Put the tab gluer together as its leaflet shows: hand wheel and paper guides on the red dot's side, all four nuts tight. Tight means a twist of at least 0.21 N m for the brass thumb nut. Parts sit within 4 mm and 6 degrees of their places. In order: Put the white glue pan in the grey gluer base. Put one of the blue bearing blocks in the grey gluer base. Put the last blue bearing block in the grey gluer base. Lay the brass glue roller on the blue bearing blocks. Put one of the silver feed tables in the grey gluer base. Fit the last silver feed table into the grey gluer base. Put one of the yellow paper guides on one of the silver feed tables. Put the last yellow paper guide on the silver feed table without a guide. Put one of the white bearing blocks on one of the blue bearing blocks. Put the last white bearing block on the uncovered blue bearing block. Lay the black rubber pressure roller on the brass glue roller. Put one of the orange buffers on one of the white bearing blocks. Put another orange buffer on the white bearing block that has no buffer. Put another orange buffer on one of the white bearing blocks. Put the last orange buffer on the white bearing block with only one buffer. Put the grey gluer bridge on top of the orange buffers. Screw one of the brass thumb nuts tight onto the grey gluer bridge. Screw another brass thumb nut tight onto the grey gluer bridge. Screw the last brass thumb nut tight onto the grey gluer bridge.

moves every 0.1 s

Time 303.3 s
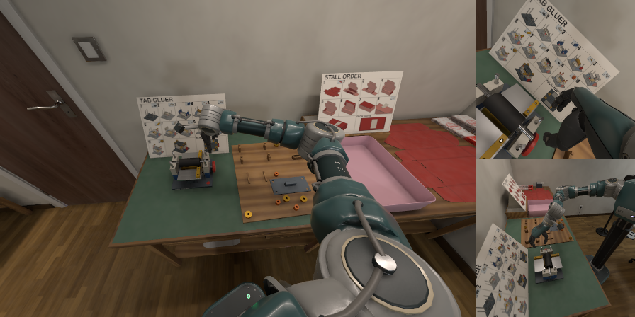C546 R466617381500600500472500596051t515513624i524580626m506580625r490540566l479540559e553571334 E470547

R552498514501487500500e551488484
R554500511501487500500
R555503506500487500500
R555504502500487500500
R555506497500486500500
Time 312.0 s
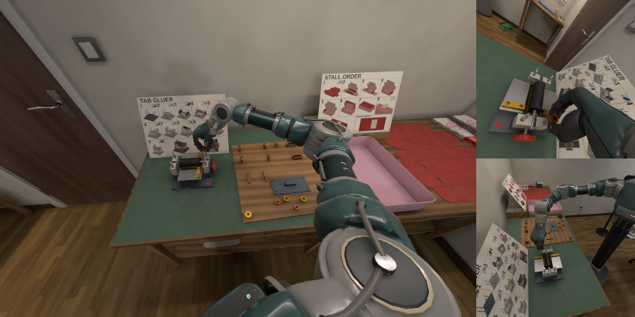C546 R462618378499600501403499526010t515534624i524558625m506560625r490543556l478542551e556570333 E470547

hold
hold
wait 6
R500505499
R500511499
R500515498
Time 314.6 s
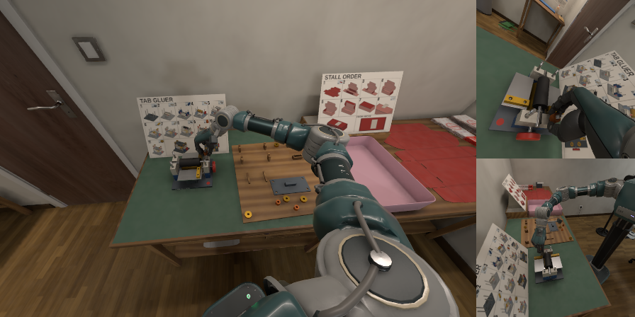C546 R462625378499600501403499526012t515534624i524560626m506561626r490543556l478542551e556573332 E470547

Rt500498500i500502500m500501500
R500499499t500497500i500502500m500502500
Rt500494500i500506500m500505499r500499501l500499501
Rt500493500i499509499m500508499r500499502
Ri500506500m501506500r500498506l500499504
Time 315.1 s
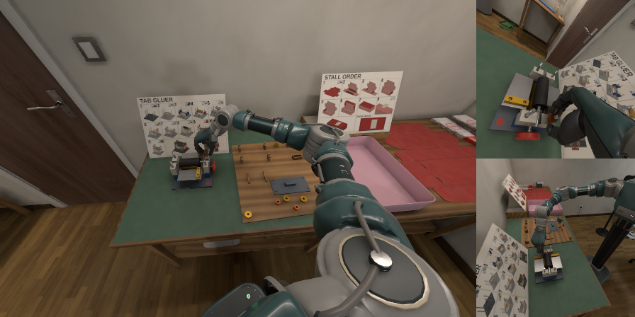C546 R462625378499600501403499526024t515528624i524567625m506567625r490542557l478541551e556573332 E470547

Rt500497500m500502500r500499504
Rr500499507l501499506
Rt500499500
R499494498r500499503l501499504
R499484498r500500502e501491502
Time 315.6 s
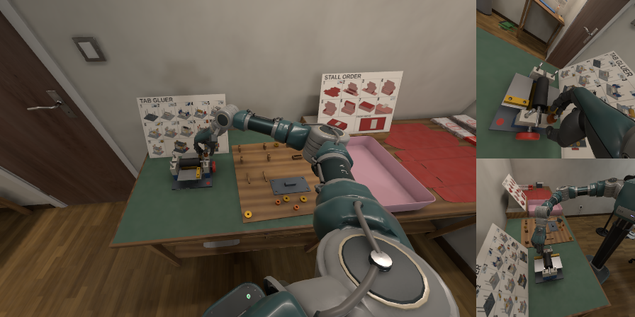C546 R462624378499600501403499526030t515525624i524570626m506569625r490540565l478539559e556573332 E470547

R503474496
R509469492500501500500
R520472486500503500500
R534483479500504500500
R544495473500505499500
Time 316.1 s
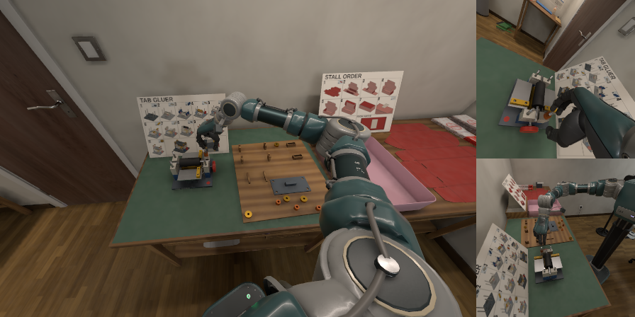C546 R468612374499600501404499529030t515525624i524570626m506569625r490541566l479539560e567566329 E470547

R547501471500505499500
R547504470500504500500
R546507470499504500500
R546508470499505500500
R546509471499505500500
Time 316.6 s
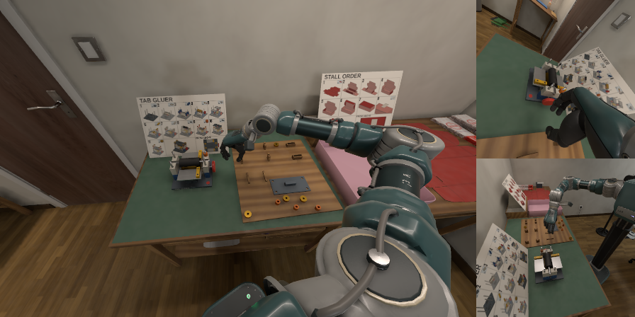C546 R492613359499600501407499537030t515525624i524570626m506569625r490541566l479539560e591561313 E470547

R547510471499504499500
R546512471499504499500
R546513472499505500500
R545514472500505500500
R544517472500504500500e519477456
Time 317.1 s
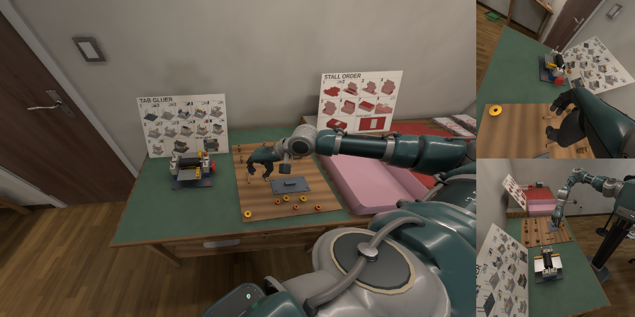C546 R520620343500600501411499546030t515525624i524570626m506569625r490541566l479539560e607548290 E470547

R542519474499504500500
R538521477500505500500
R531523481500504499500
R521523486500503499500
R511522492
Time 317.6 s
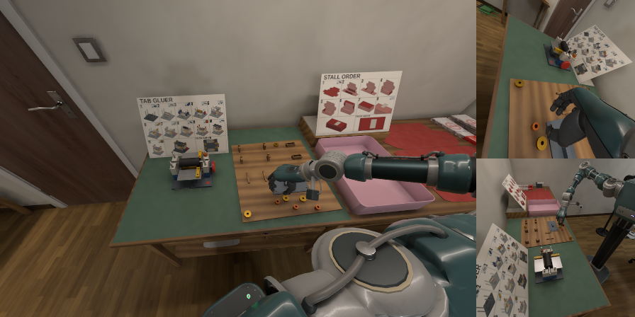C546 R538631332500600501415499553030t515525624i524570626m506569625r490541566l479539560e611540276 E470547

R504517496
R499509499
hold
hold
hold
hold
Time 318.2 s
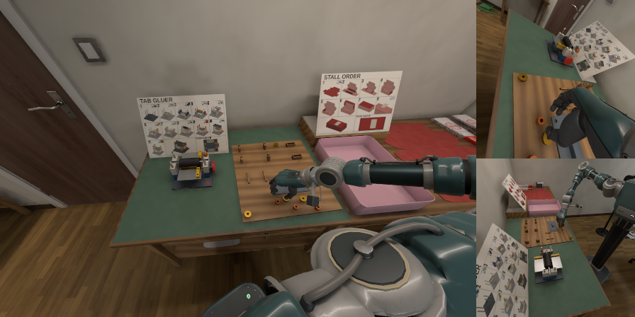C546 R539636331500600501415500553030t515525624i524570626m506569625r490541566l479539560e611540277 E470547

hold
hold
R497500499
R497500500
hold
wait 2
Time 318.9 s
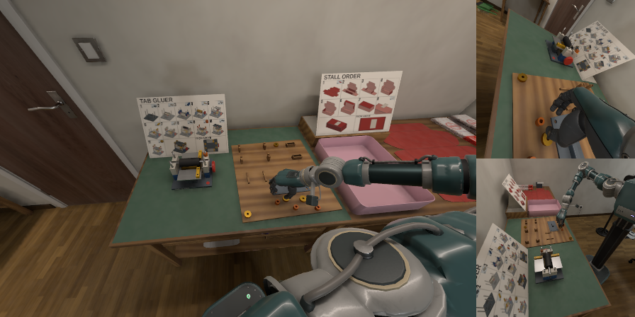C546 R539636331500600500415500553030t515525624i524570626m506569625r490541566l479539560e610541277 E470547

R497506496500501500500
R496511494
R495514493
R495513494
R496515496
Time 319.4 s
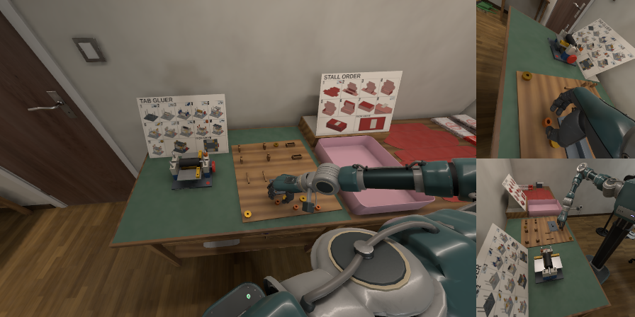C546 R537642329500600500416500554030t515525624i524570626m506569625r490541566l479539560e610543280 E470547

R498517498
R499514499
R499509499
hold
R498501498
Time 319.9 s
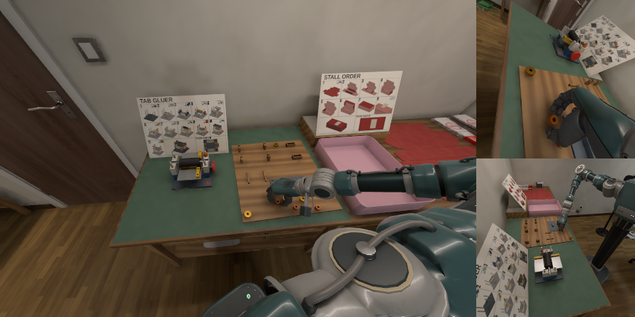C546 R537647329500600500416500554030t515525624i524570626m506569625r490541566l479539560e609546283 E470547

hold
hold
Rt500502500i500497500m501498500
Rt500507500i500494500m501492500
Rt500509500m500490500
Rt500504500i500494500m500495500
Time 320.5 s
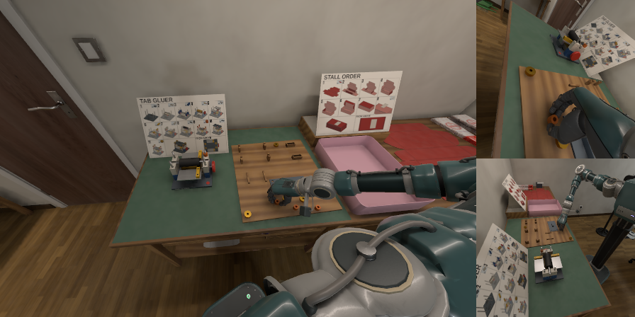C546 R537647329500600500416500554016t515531624i524564626m506561625r490541566l479539560e609546283 E470547

Rt500503500i500495500m500497500
Rt500505499i499497499m500497499
Rt502518494i498492497m499491496r500500497l500500498
Rt503527488i498489495m499487493l501500497
Rt502522491i499491496m499488494r500500497
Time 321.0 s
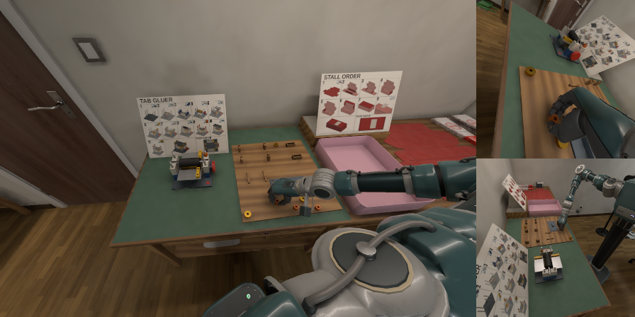C546 R537647329500600500416500554009t516535623i523559624m506561625r490541564l479539558e609546283 E470547

Rt500514495i499493498m500490496r500500497l501501497
R499499499t499511496i499494498
R499491499i499495499m500491497r500500497l500500498
R498482499t499511497m499492497r500501497l500500498
R494472500500499500500t500510497i499496499l500500498e502488490
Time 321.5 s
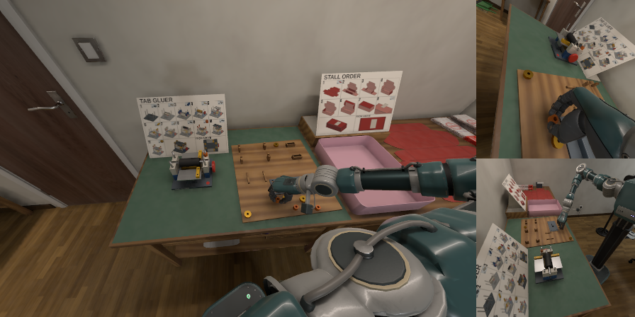C546 R537642329500600500416500554010t515534624i524558625m506560625r490541559l479540554e610544281 E470547

R487466502500497501500i499497499r500501497l500501498e502493490
R473465505500494500500t500509497i499498499m500493497l500501498e500502501
R460468510500492500500m500494497r500501498e496511517
R452473514500491500500t499508497l500501499
R449477515500492500500r500501499
